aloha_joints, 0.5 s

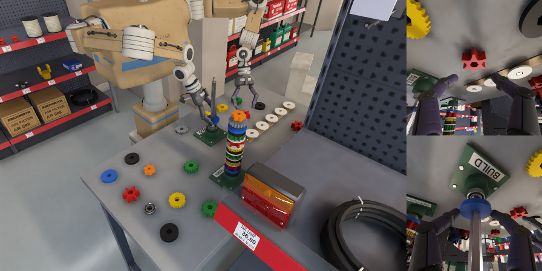R joints 101 -4 -114 104 -57 -24 76, 396 18 101, 43 25 -87, -51 86 0, 54, tips 0 -33 146, 0 38 146. L joints 97 52 -124 120 -34 -22 18, 409 237 63, 39 -31 -87, 61 79 0, 60, tips 0 39 146, 0 -38 147. Torso joints 584. Base. Camera 987 -646 754, -53 55 -65, 71 70 1
[1.689, 0.908, -2.159, 2.090, -0.595, -0.383, 0.317, 0.48, 0.000, 0.039, 0.146, 0.000, -0.038, 0.147, 1.768, -0.074, -1.985, 1.819, -0.987, -0.424, 1.319, 0.43, 0.000, -0.033, 0.146, 0.000, 0.038, 0.146, 0.584, 0.000, 0.000, 0.000]

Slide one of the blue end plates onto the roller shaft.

[1.687, 0.908, -2.159, 2.088, -0.593, -0.384, 0.315, 0.48, 0.000, 0.039, 0.146, 0.000, -0.038, 0.147, 1.712, -0.089, -2.046, 1.784, -0.927, -0.473, 1.285, 0.31, 0.000, -0.025, 0.144, 0.000, 0.024, 0.144, 0.585, 0.000, 0.000, 0.000]
